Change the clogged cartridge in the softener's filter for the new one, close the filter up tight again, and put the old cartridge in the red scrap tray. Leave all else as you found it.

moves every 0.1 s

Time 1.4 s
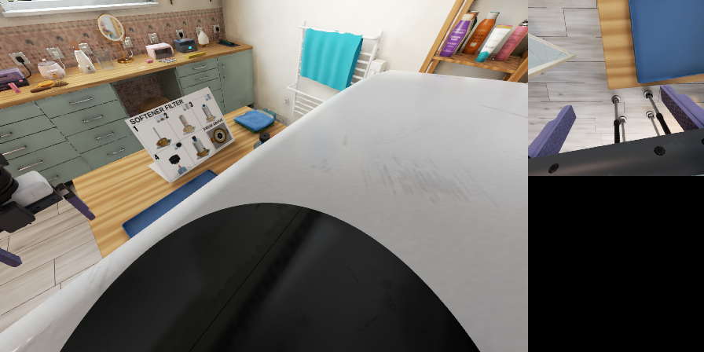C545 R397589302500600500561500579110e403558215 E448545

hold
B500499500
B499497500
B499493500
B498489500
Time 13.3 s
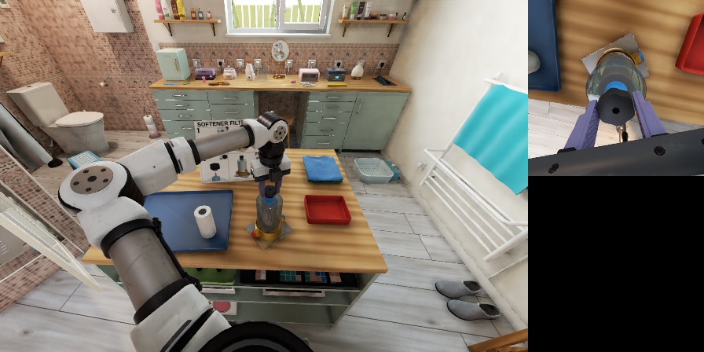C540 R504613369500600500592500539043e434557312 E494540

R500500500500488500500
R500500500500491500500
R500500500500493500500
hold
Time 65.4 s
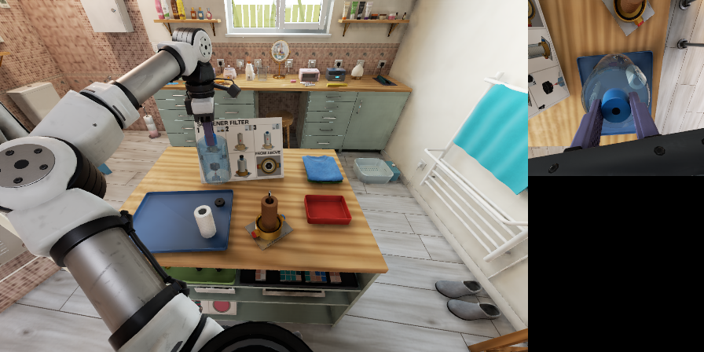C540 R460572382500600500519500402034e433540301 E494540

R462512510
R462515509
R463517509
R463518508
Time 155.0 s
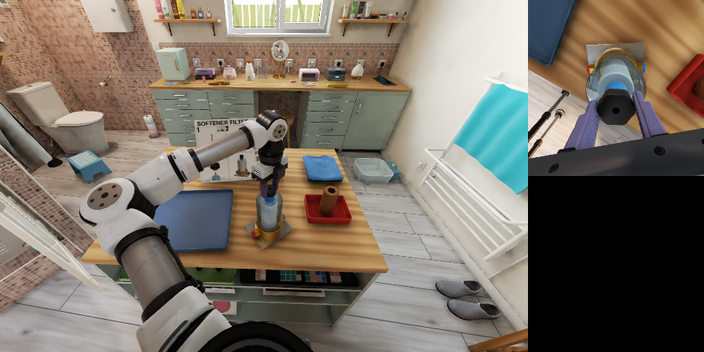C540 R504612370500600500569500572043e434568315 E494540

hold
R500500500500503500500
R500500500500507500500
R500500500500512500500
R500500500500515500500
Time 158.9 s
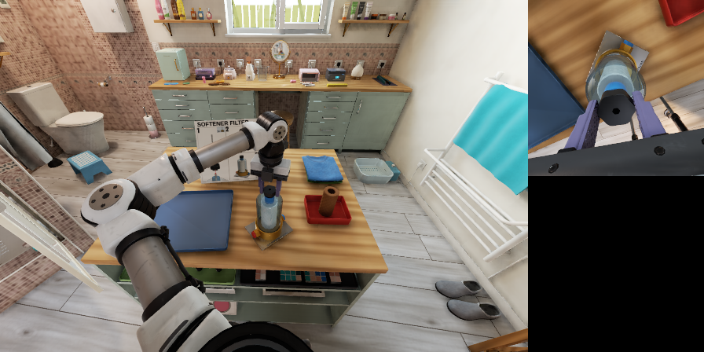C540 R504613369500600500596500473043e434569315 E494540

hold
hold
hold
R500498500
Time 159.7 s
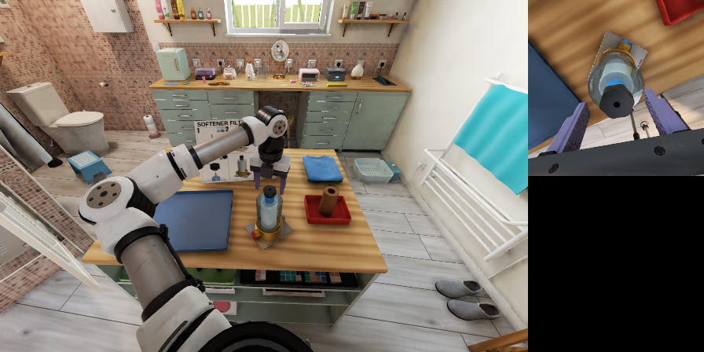C540 R504610369500600500596500471071e434566315 E494540

R499466497e502466492
R495464493500499500527
R490465488500497500500
R486470484500496500505
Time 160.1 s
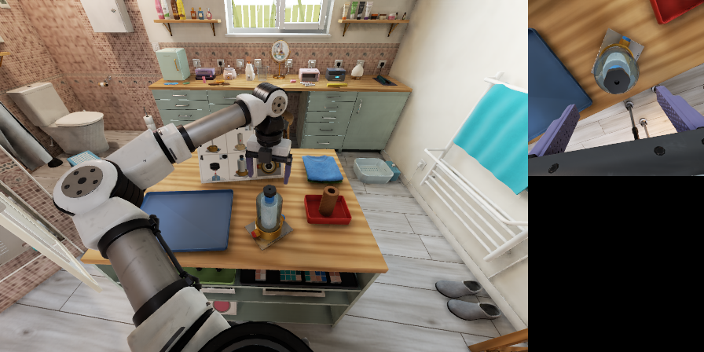C540 R503596368500600500596500471100e434555311 E494540

R483472481500496500500
R483475480500496500504
R484478481500496500500
R488483485500496500500
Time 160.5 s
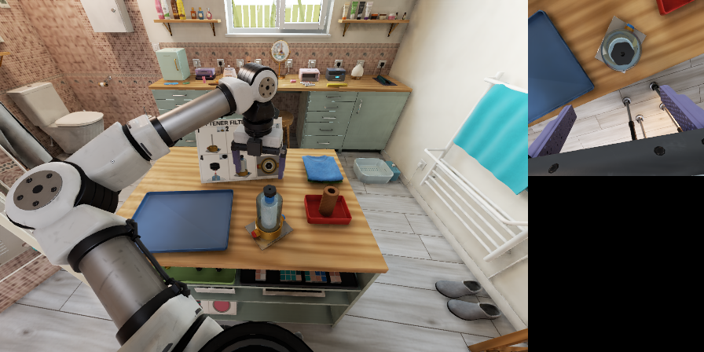C540 R496583359500600501598500478109e429550303 E494540

R492489490
R496494494
R498498498
hold
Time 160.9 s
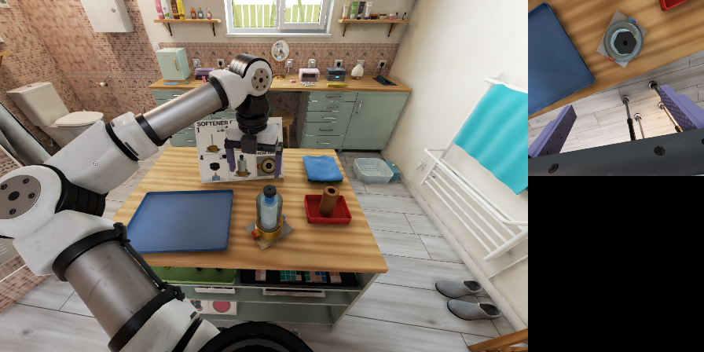C540 R493580356500600501598500480109e427549300 E494540

hold
hold
hold
hold
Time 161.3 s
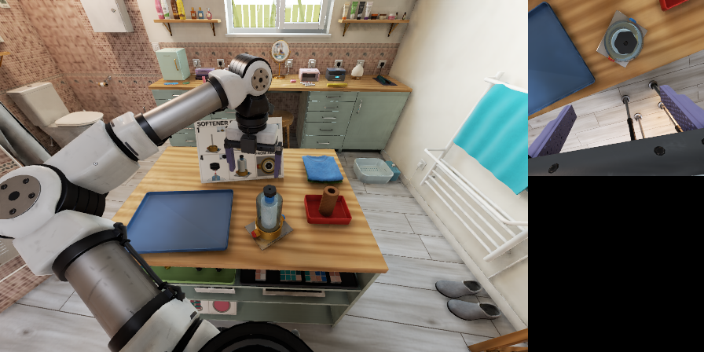C540 R493580356500600500598500480109e427549300 E494540

hold
hold
hold
hold
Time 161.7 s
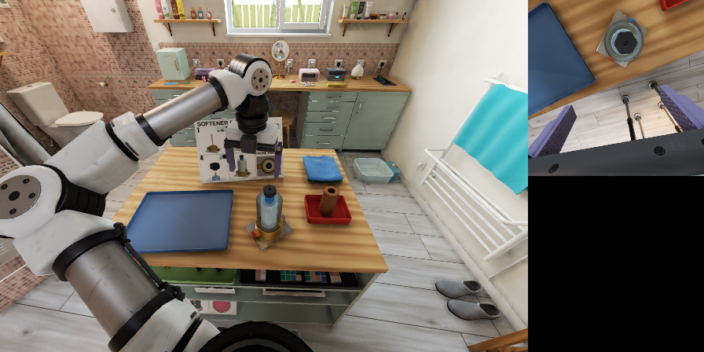C540 R493580356500600500598500480109e427549300 E494540

done
